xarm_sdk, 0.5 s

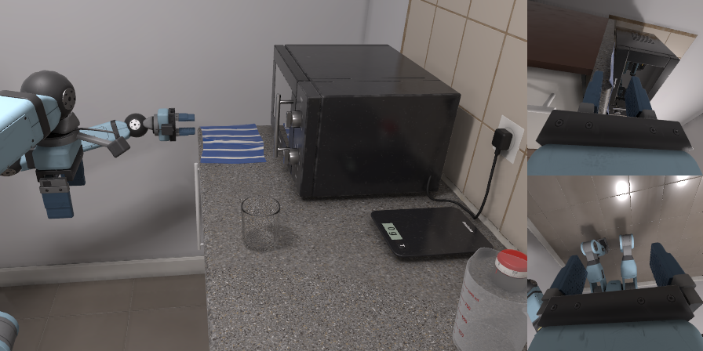R 573 -140 186, 0 0 -100, 0 -100 0, 94. L 781 590 1, 100 0 0, 0 0 100, 36. Camera 788 -878 617, 14 87 -48, 99 -14 3
right.set_servo_cartesian([572.7, -139.5, 185.9, 180.0, 0.0, -0.1])
right.set_gripper_position(850)
left.set_servo_cartesian([781.4, 589.9, 1.4, 90.2, -0.1, 89.9])
left.set_gripper_position(321)

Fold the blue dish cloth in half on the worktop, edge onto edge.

right.set_servo_cartesian([572.6, -139.6, 185.9, 180.0, 0.0, -0.1])
left.set_servo_cartesian([794.9, 589.5, 1.6, 90.2, -0.1, 89.9])
